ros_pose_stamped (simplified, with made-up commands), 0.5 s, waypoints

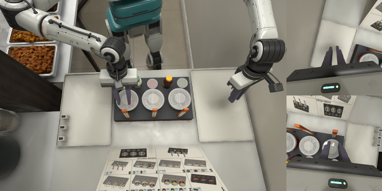R 566 -202 157, 34 -10 -94, -28 -96 0, 32. L 694 240 167, 26 4 -97, 15 -99 0, 16. Camera 762 -165 807, -29 7 -96, 30 95 -2
right_pose: {position: {x: 0.5657, y: -0.2016, z: 0.1568}, orientation: {x: 0.975, y: -0.137, z: 0.176, w: 0.026}}
right_gripper: {position: 0.0323}
left_pose: {position: {x: 0.6939, y: 0.2396, z: 0.1672}, orientation: {x: -0.988, y: -0.076, z: -0.131, w: 0.009}}
left_gripper: {position: 0.0160}

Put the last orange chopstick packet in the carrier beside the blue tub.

right_pose: {position: {x: 0.4821, y: -0.2482, z: 0.2074}, orientation: {x: 0.976, y: -0.136, z: 0.169, w: 0.024}}
right_gripper: {position: 0.0603}
left_pose: {position: {x: 0.6935, y: 0.2402, z: 0.1679}, orientation: {x: -0.988, y: -0.076, z: -0.131, w: 0.010}}
